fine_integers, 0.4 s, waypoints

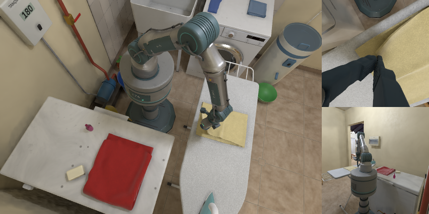R 243 455 95, 0 -1 -100, -71 71 0, 0. Camera 620 270 1092, -38 -10 -92, -31 95 2
24288,45528,9545,12046,-28962,79,10

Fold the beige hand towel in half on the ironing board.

26907,43529,7187,11918,-28998,65,0
